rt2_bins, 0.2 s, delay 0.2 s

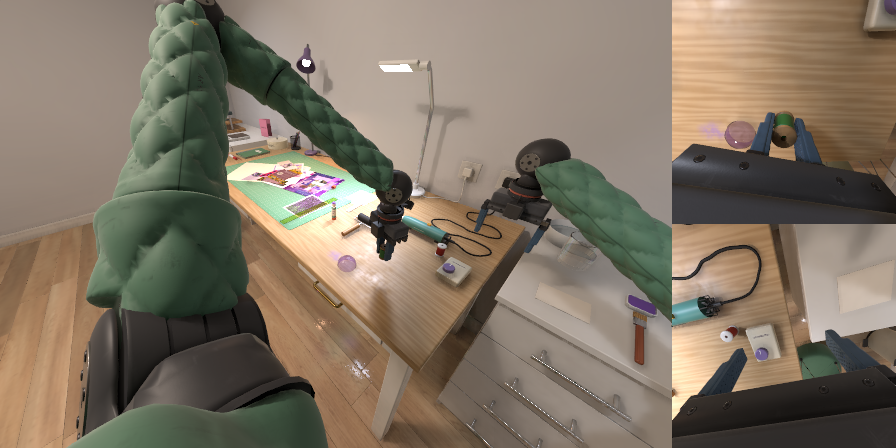R 771 135 155, 0 0 -100, 0 -100 0, 110. L 557 353 81, 0 0 -100, -26 -97 0, 26. Camera 121 71 523, 55 62 -56, 75 -66 0

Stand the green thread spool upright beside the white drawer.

0 128 128 128 128 128 128 0 115 121 108 128 128 128 255
